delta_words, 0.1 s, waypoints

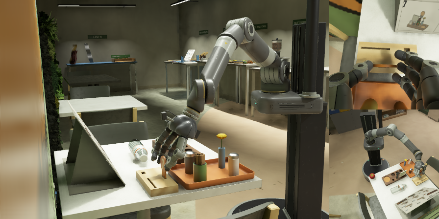R -11 401 1169, -51 84 -18, -33 0 94, 54, tips 0 -37 176, 30 31 178, 0 40 179, -30 31 178. Base. Camera 1214, -1 18 98, 100 3 0

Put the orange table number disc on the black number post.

R up 13 near 1 tipaway 0 close 15t500502500i500502500m500493499r500502500 B499500500
